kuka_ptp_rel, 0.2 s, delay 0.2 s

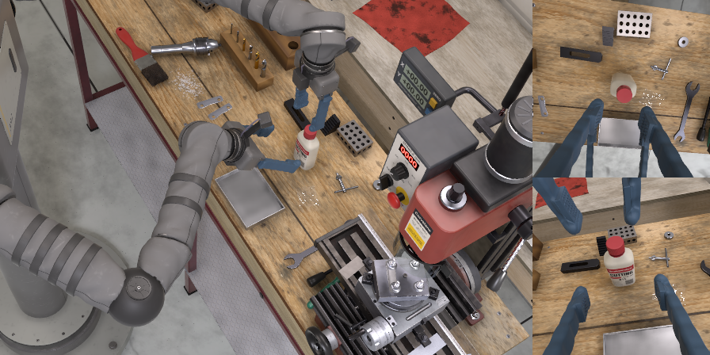R joints 76 34 -86 109 -161 68 -141, 636 -12 114, 67 37 -65, 49 -87 0, 90. L joints 99 -1 -96 34 -116 113 -155, 695 28 190, 2 -2 -100, 44 -90 3, 50. Camera 454 -928 1543, 9 51 -86, 100 -5 8

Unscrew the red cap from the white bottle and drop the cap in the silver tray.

R: PTP_REL {A1 -1.69, A2 -3.39, A3 -0.30, A4 -5.81, A5 -0.70, A6 -2.58, A7 0.20}
L: PTP_REL {A1 0.01, A2 0.03, A3 0.00, A4 0.07, A5 0.00, A6 -0.01, A7 0.04}
